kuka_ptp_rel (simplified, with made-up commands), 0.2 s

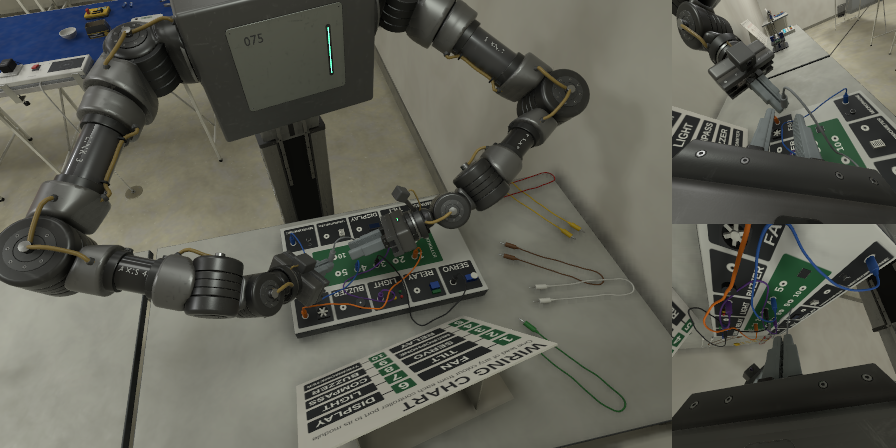R joints 77 34 -97 102 -46 26 42, 423 -63 167, -36 68 -64, -88 -47 0, 2. L joints 64 39 -95 109 -17 17 -159, 423 4 192, -13 -94 -31, -80 28 -53, 27. Torso joints 794. Base. Camera 774 -129 831, -55 15 -82, 36 93 -6

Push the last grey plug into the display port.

R: GRIP(0.0)
L: PTP_REL {A1 -0.11, A2 -0.16, A3 -0.04, A4 -0.23, A5 0.04, A6 0.03, A7 -0.11}
